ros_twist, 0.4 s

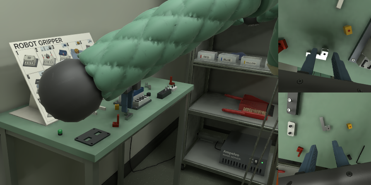R 801 12 932, 0 0 -100, 62 78 0, 34. L 561 324 834, 1 1 -100, 49 -87 0, 34. Base. Camera -242 906 1224, 74 -59 -32, -61 -79 4

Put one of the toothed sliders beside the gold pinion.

right_twist: {linear: {x: 0.000, y: 0.000, z: 0.000}, angular: {x: 0.00, y: 0.00, z: 0.00}}
right_gripper: {position: 0.034}
left_twist: {linear: {x: -0.002, y: 0.000, z: -0.020}, angular: {x: -0.01, y: 0.01, z: -0.01}}
left_gripper: {position: 0.034}
cmd_vel: {linear: {x: 0.000, y: 0.000}, angular: {z: 0.000}}
